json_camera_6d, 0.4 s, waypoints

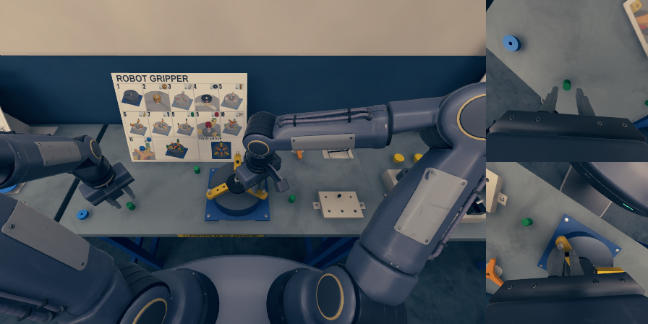R 39 73 616, 1 58 82, -82 47 -33, 9. L -354 112 640, 0 58 81, 71 -57 41, 35. Base. Head 0 54. Camera 646, 0 -58 -81
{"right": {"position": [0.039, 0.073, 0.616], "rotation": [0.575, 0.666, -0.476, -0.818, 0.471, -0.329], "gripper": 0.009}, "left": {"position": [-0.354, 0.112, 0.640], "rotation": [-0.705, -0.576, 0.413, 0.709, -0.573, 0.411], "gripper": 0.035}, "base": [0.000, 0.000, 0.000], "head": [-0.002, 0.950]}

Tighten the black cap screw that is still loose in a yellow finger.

{"right": {"position": [0.040, 0.073, 0.616], "rotation": [-0.297, 0.781, -0.549, -0.955, -0.241, 0.173], "gripper": 0.000}, "left": {"position": [-0.353, 0.112, 0.639], "rotation": [-0.711, -0.579, 0.399, 0.703, -0.579, 0.413], "gripper": 0.035}, "base": [0.000, 0.000, -0.001], "head": [-0.003, 0.950]}
